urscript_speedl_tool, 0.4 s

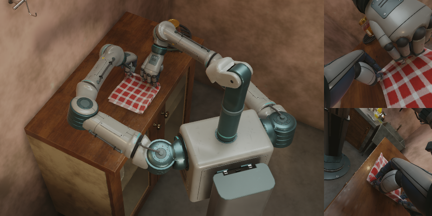R -9 1430 1246, -1 100 0, -46 0 -89, 0, tips 16 41 122, 21 57 122, 4 52 125, -13 49 120, -28 65 107. L -112 1430 1302, 0 100 0, -46 0 -89, 0, tips 16 -42 122, 21 -56 121, 4 -53 123, -13 -48 119, -28 -50 106. Camera 2358, 1 79 61, 100 -1 0

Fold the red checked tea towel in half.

speedl(in_tool([0.003, -0.023, 0.002, 0.00, -0.07, 0.00]), a=5) # right
rq_move(255) # right
set_thumb([0.000, 0.000, 0.000]) # right
set_index([0.000, 0.000, 0.000]) # right
set_middle([0.000, 0.000, 0.000]) # right
set_ring([0.000, 0.000, 0.000]) # right
set_little([0.000, 0.000, 0.000]) # right
speedl(in_tool([0.001, -0.022, 0.002, 0.00, 0.00, 0.00]), a=5) # left
rq_move(255) # left
set_thumb([0.000, 0.000, 0.000]) # left
set_index([0.000, 0.000, 0.000]) # left
set_middle([0.000, 0.000, 0.000]) # left
set_ring([0.000, 0.000, 0.000]) # left
set_little([0.000, 0.000, 0.000]) # left
